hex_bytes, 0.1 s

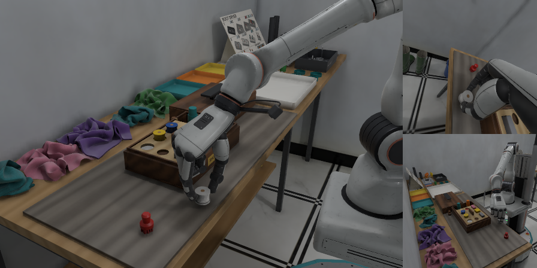R 4 482 687, 0 100 0, -84 0 -54, 17, tips 22 39 177, 22 91 178, 10 63 91, -14 59 81, -31 59 73. Camera 536, 0 44 90, 100 -1 0

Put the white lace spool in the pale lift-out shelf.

7F980274D800800800FC2800800800800800800800800800800800800800800800
